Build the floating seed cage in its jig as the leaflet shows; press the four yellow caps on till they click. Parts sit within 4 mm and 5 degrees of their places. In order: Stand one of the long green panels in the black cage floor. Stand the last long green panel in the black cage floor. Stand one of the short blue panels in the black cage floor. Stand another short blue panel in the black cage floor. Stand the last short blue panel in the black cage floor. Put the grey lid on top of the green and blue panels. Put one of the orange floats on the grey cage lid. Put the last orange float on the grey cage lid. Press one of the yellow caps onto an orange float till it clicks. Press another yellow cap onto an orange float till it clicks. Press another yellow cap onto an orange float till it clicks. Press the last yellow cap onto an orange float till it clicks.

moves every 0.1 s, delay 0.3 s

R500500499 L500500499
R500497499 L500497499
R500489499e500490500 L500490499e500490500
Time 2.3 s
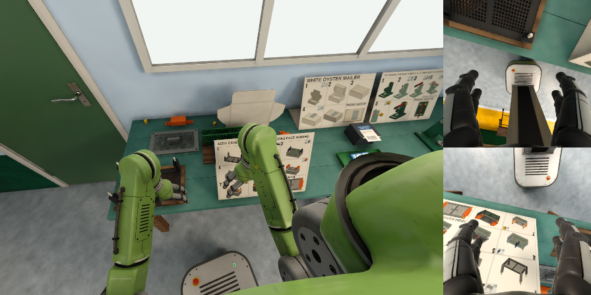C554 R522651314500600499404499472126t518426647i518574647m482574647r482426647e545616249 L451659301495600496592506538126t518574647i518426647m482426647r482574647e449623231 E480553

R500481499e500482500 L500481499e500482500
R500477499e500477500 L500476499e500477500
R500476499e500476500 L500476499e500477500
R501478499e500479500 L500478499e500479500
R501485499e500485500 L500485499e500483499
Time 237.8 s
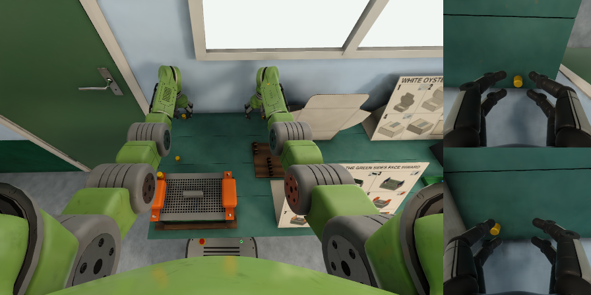C561 R543680395499599511400498504056t519458647i518531647m482530647r482467647e547606313 L450676402506599514400507495036t519527647i518474647m482474647r482526647e450607313 E500560

Rt500505499i500489498m500490498r500511498
Rt500502500i500499500m500499500r500502500
Rt500504499i500497499m500497499r500504499
Rt500503500i500504501m500504501r500497501
R503499497
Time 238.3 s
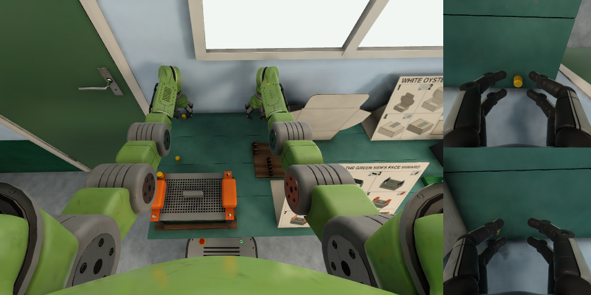C561 R543680395499599511400498504036t519471647i518522646m482522646r482477646e547606313 L450676402506599514400507495036t519527647i518474647m482474647r482526647e450607313 E500560

R508499497
R513498498
R516498498
R518499498
R518499498 L499499499
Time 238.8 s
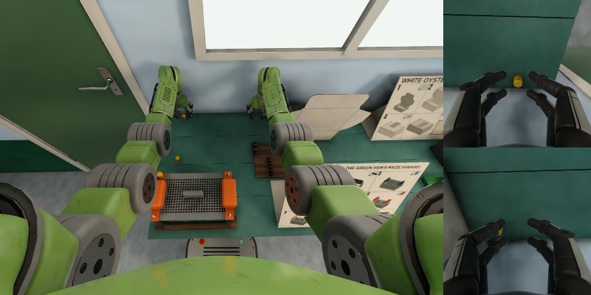C561 R547679395499599511400498504037t519473646i518526647m482526647r482474647e548607313 L450676402506599515400507495036t519527647i518474647m482474647r482526647e450607313 E500560

R516498498 L498499499
R513499498 L498500499
R508502498 L500504498
R503507498 L500509498
R501512498 L501514498
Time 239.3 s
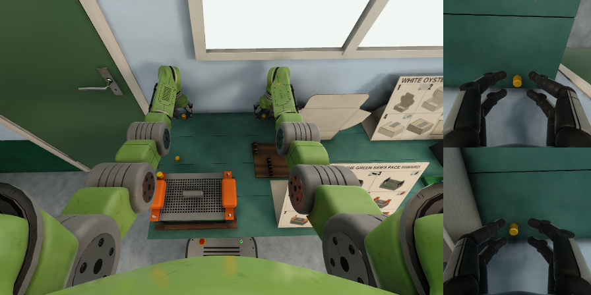C561 R554680395499599511400498504037t519473646i518526647m482526647r482474647e552607313 L449676402506599514400507495036t519527647i518474647m482474647r482526647e450607314 E500560

R500515498 L500515499
R499513498 L501513499
R499509497 L500509498
R500505497 L500504497
hold
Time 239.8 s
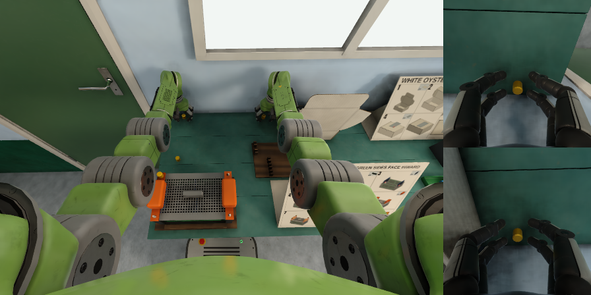C561 R555687395499599511400498504037t519473646i518526647m482526647r482474647e553605315 L449684403506599514400507495036t519527647i518474647m482474647r482526647e450603316 E500560

L500499496
Li500499500
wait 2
Ri500501500
hold
L500499496
Li500498500
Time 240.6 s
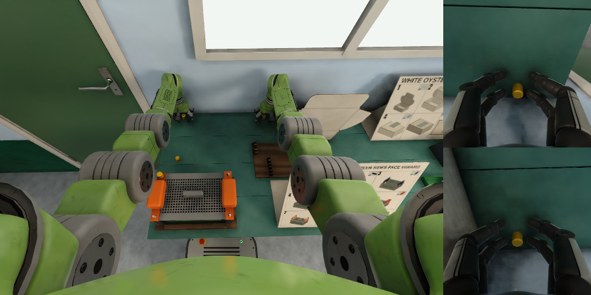C561 R555688395499599511400498504037t519473646i518526647m482526647r482474647e553604316 L449685403506599514400507495036t519527647i518474647m482474647r482526647e450602317 E500560

Ri500501500 L500499496
hold
hold
Rt500503500i500498500m500497500r500504500 L499499496t500497500i500502500m500503500r500497500
Rt500508500i500492500m500491500r500509500 L498499495t500491500i500508500m500509500r500491500
Rt500512500i500488500m500488500r500513500 Lt500487500i500511500m500512500r500488500
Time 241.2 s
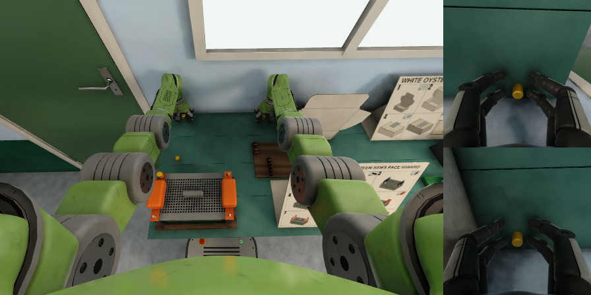C561 R555688395499599511400498504037t519473646i518526646m482526647r482474647e553604316 L449685402506599514400507495037t518527647i518473646m482474647r482526647e450603317 E500560

R500497497t500511500i500488500m500489500r500506500 L499498497t500489500i500511500m500511500r500489500
R500493497t500505500i500495500m500494500r500507499 L500494498t500494500i500505500m500506500r500494500
R499487498i500498500m500498499r500503499 L500488497t500497499i500505500m500501499r500499499
R492483498t500503499i500495498m500493497r500510497 L500481496t500496498i500505498m500508497r500492497
R483481498t500508497i500488495m500486494r500516494 L501477493t500488495i500516494m500519492r500481492
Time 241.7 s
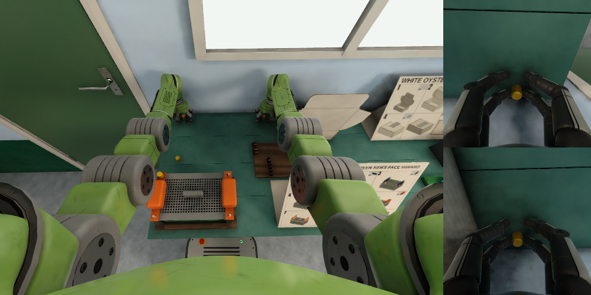C561 R555687395499599511400498504013t519486647i518515647m482516647r482483648e553605315 L449684402506599514400507495013t518514647i518484646m482484647r482516648e450605316 E500560

R470479498t500512494i500482491m500479490r500523490 L501471488t500484493i500522489m500527488r500473488
R459476498i500486493m500479491 L502467482t500488495i500516492m500524489r500476489
R454475495t500505498i500493497m500481492r500519491 L502463479t500507503i500494504m500503500r500498500
R456473492t500503499i500495498m500482493r500519492 L503461477r500498500
R460471488i500494498 L504459477r500497500
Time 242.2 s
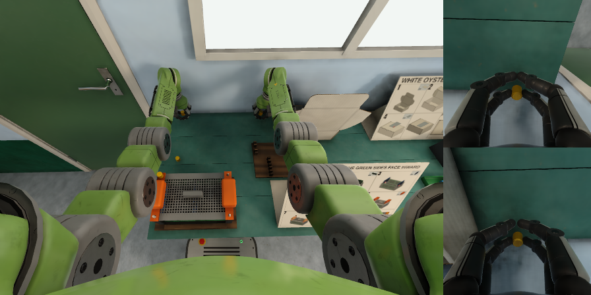C561 R543677395499599511400498504000t519493643i518505642m482515646r482485647e547607313 L449671397506599515400507495000t518505644i518494643m482485646r482514646e450613308 E500560

R465469485t500504498i500494498r500519492 L504458478m500505499
R470467481t500503498i500495498m500483493r500518492 L504460480m500506499r500495499
R474465478i500496498r500517492 L503465482i500499500r500494498
R478464476t500502499i500497498m500484494r500516493 L502475487m500507498r500493498
R482465476 L501486493r500492498
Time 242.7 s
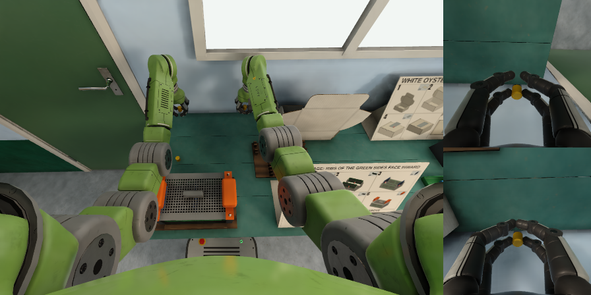C561 R524663390499599512400499504000t519493644i518505643m482516646r482485647e538608308 L451652387506599516400507495008t518512646i518488647m482484648r482516648e451614301 E500560

R488474481t500504498i500495498m500483493r500518492 Lm500508497r500492497
R495485489m500482493r500519492 L500498499r500491497
R499494495 Lm500509497
Lm500509497r500491497
Ri500495497 Lm500510496r500490496
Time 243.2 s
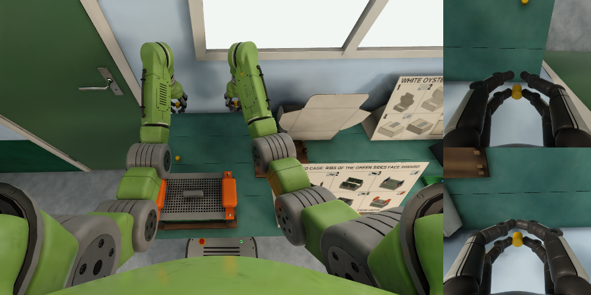C561 R514646380499599512400498504000t519492644i518505642m482516646r482485647e534607303 L452643383506599515400507495009t518512647i518488647m482485648r482515648e451612300 E500560

hold
Lm500511496r500489496
Rm500481492 Lm500511495r500489496
Rt500505498i500494497 Lm500512495r500488496
Rr500520491 L501500500r500488495
R501499499m500480492 Lm500513495r500487495
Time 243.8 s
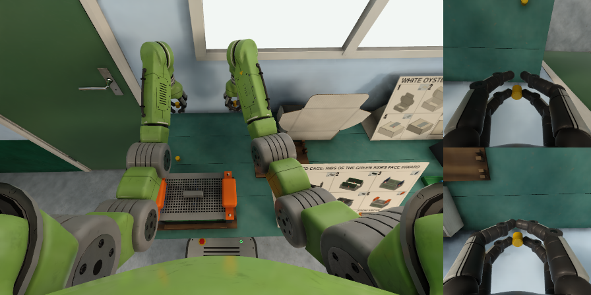C561 R514646379499599511400499504000t519492643i518505642m482516646r482485647e534607303 L452643383506599515400507495009t518512647i518488647m482485648r482515647e451612300 E500560

Rm500481492
R501499499 L500498499r500487495
Rt500504498i500494498r500519492 Lm500514495r500486495
Lr500486494 B497501500
Lm500515494r500485494 B489504500
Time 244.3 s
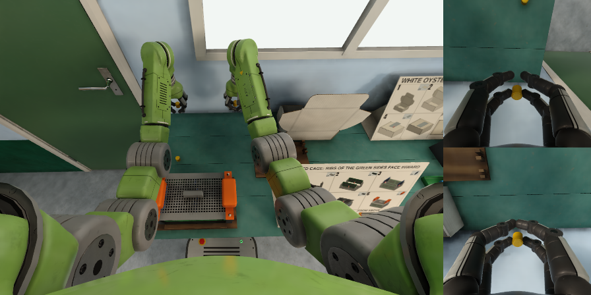C561 R514646379499599511400499504000t519493643i518505642m482515646r482485647e534607303 L452643383506599514400507495009t518512647i518488647m482485647r482515647e451612300 E500560

Ri500495497m500482492 B477509501
Rr500518492 Lm500516494r500485494 B465514502
R497495493501500499500i500495498m500482493 Lr500484494 B456517502
Rt500503498 B448520502
R499498497t500504498i500495498r500519492 Lm500517493r500484493 B443522502
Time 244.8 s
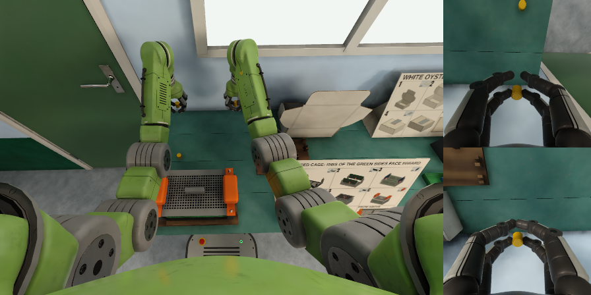C561 R514646377499599511400498504000t519493643i518505642m482515646r482485647e534607302 L451643382506599514400506495009t518512647i518488647m482485647r482515647e451612300 E500560

Lr500483493 B440524503
Ri500494497m500481492 Lm500518493 B441523503
B444522502
Lm500519493r500482493 B449520502
Lm500519492 B458517502
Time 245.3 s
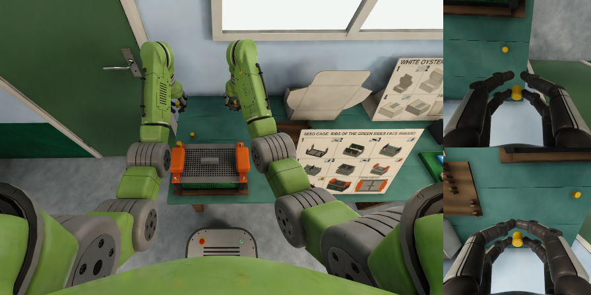C561 R514646379500599511400499504000t519492643i518505642m482515646r482485647e534607303 L452643384506599515400507495009t518512647i518488647m482485647r482515647e452612301 E500560

Rr500520491 B467512502
Rt500505498 Lm500520492r500481492 B478508501
hold
Lm500520491r500480492
hold
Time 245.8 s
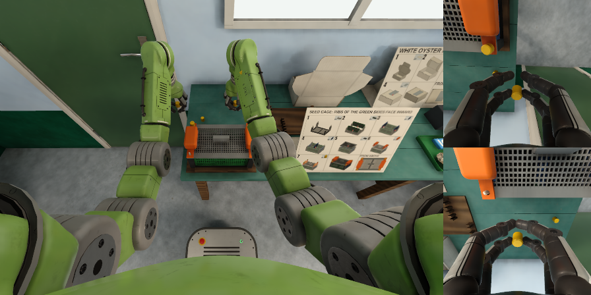C561 R515645380500599512400499504000t519492643i518504642m482515646r482485647e535607306 L452643385506599515400507495009t518512647i518488647m482485647r482515647e452612303 E500560

Rt500504498m500482492r500519491 Lm500521491r500479491
Ri500495498m500482493r500519492
Rr500518492
Lm500522491r500478491
Lm500522490r500478490
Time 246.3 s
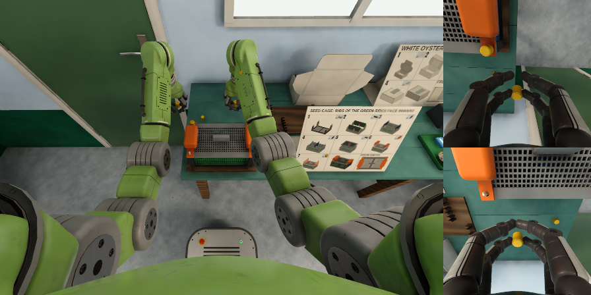C561 R514646379499599511400499504000t519493643i518504642m482516646r482486646e533607302 L452644383506599514400507495009t518512647i518488647m482486647r482515647e451612299 E500560

Ri500495498
Lr500477490
Lm500523490
Rt500503499m500483493 Lr500477489
Lm500523489r500476489
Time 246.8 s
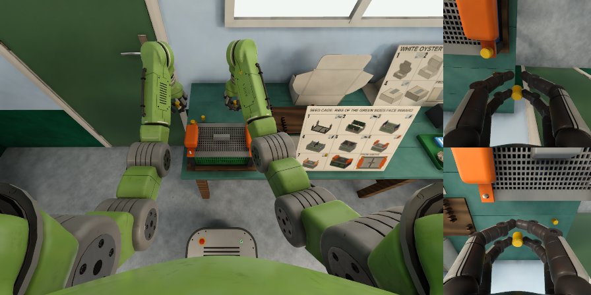C561 R514646379499599511400499504000t519493643i518505642m482516646r482486646e534607303 L452643383506599514400507495009t518512647i518488647m482486647r482515647e451612300 E500560

R501498496i500496498 L502499495
R502499493i500496498r500517493 L504499491m500524489
R506500484 L508499480r500475489
R511499472 L514499465
R514499459500501500500 L518498451500501500500m500524488r500475488
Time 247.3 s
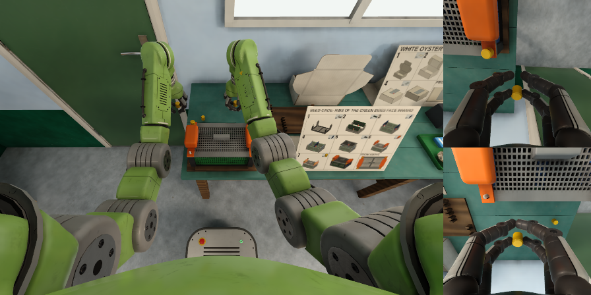C561 R515646377499599511400499504000t519492644i518505642m482516646r482486646e534607302 L453643381506599515400507495009t518512647i518488647m482486647r482515647e452612299 E500560

R516499451i500497498 L519497443m500525488r500474488
R517500447m500484493 L519498438
R516501444r500516493 L519501434
R517502441498501500500 L517505436498501500500r500474487
R519503439i500496498m500483493r500517493 L515508442m500526487r500473487
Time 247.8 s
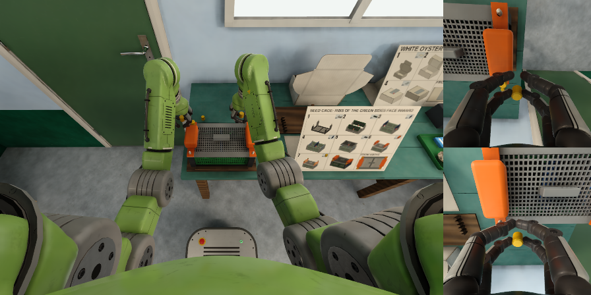C561 R522646354499599513400499505000t519492644i518505642m482516646r482486646e539616284 L462642354506598516400507496009t518512647i518488647m482486647r482514647e454619277 E500560

R517505446i500495498 L510511458
R513508457r500518492e511495455 L504515479
R508511473e507495468 L501514494
R503513488e503501485 L501510499m500527487r500472486
R500511497e501503495 L500505500m500527486
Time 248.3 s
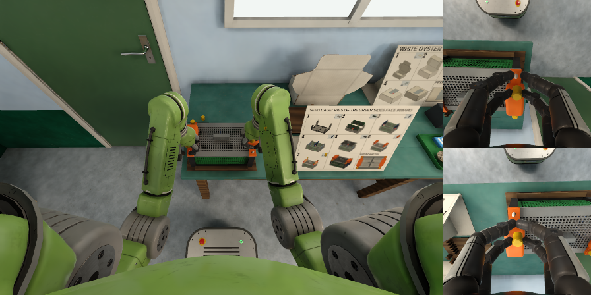C561 R530648329499599512400498505000t519493644i518505642m482516646r482485647e546620257 L467647333506599515400507496009t518512647i518487647m482486647r482514647e453624256 E500560

R499506500r500518493e500500498 L500501500
R500502499e500499499 Lr500471486
Re500500499 Lm500528486r500471485
hold
Ri500496498
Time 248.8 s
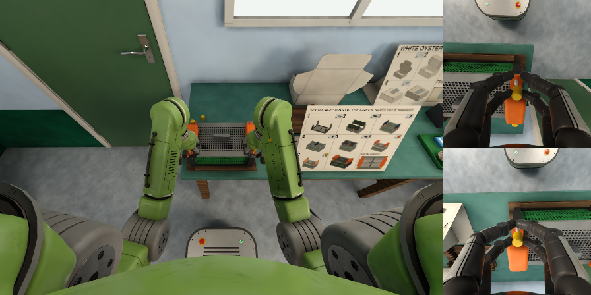C561 R530652326499599511400499505000t519493644i518505642m482515646r482485647e547619252 L467649332506599514400507496009t518512647i518487647m482486647r482514647e453625255 E500560

Rr500517492 Lr500470485
Rr500517493 Lm500528485
Lm500529485r500470484
R499500499 L499500499
Lr500469484
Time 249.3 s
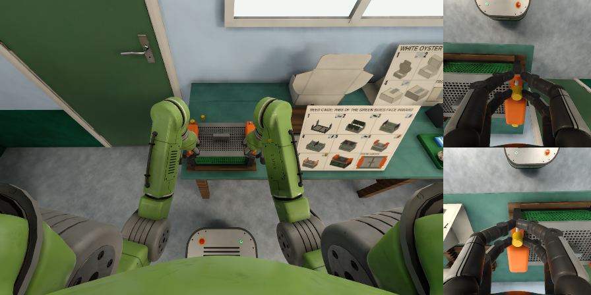C561 R531652326499599511400499505000t519493644i518505642m482515646r482485647e547619252 L467649332506599514400507496009t518512647i518487647m482486647r482514647e453625255 E500560

hold
hold
R500502500 Lm500530484r500469483
R500506501500500499500
R500509501500500498500 Lr500468483
R500511500499500498500
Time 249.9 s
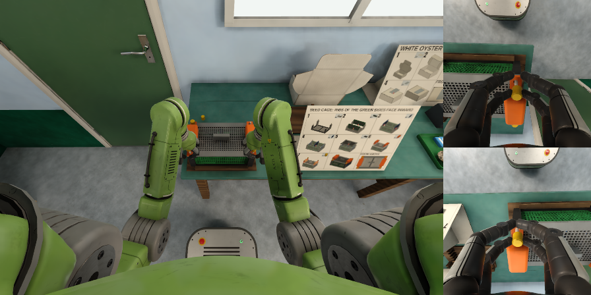C561 R530652326499599511400499506000t519493644i518505642m482515646r482485647e547619252 L467649333506599514400507496009t518512647i518487647m482486647r482514647e453626255 E500560

R500511500 Lm500531484
R500511499500500499500
R500509499 Lm500531483r500468482
R500510498r500517493 Lr500467482
R500509498t500504498i500495498r500518493
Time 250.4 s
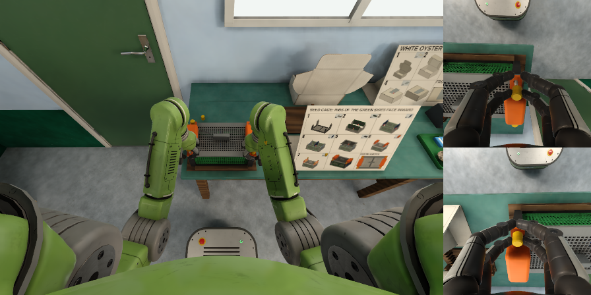C561 R530658327502599510400502506000t519493644i518505642m482515645r482486646e547622253 L467649333506599514400507496009t518512647i518487647m482486647r482514647e453626255 E500560

R500506498i500494498m500484494r500518493 Lm500532483
R501501498i500494497m500483494r500518493
R501497498t500505498i500493497
R500494498 Lm500532482r500466481
R500493498t500504498i500494497
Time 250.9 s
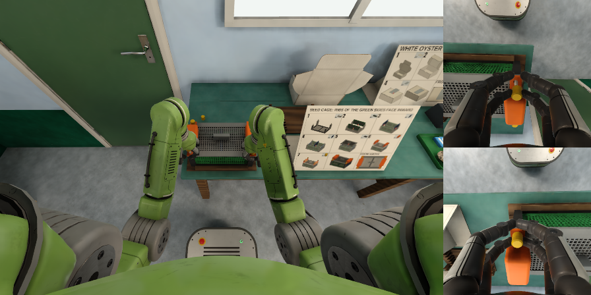C561 R530659327502599511400502505000t519493644i518505642m482514645r482487646e547623252 L467649333506599514400507496009t518512647i518487647m482486647r482514647e453626255 E500560

Ri500495497m500484493r500517492 Lm500533482
Rt500502499i500497499m500485494r500515493
Ri500498499m500486494r500514494
R500496498t500501499r500513494 Lr500465481
Ri500498499m500487494 Lm500533481r500465480
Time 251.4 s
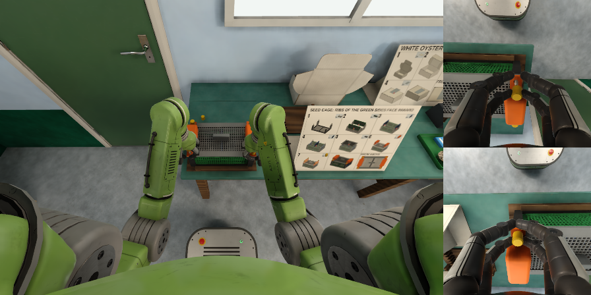C561 R530658326502600509400502505000t519492644i518505642m482515646r482487647e547622252 L467649332506599514400507496009t518512647i518487647m482486647r482514647e453625254 E500560

Rm500487495r500513494 Lm500534481
hold
R500496498t500503499i500496499m500484494r500515493
Rt500504499i500496498m500484493r500516493
hold
Rr500515493 Lm500535480
R500498498t500498500i500502500m500490496r500509495
R500500498t500489502i500512503m500502499r500497499
Rt500483503i500519504m500510500r500489500
R500499498t500485502i500518504m500511500r500488500
Rm500510500r500489500
Rm500505500r500495500
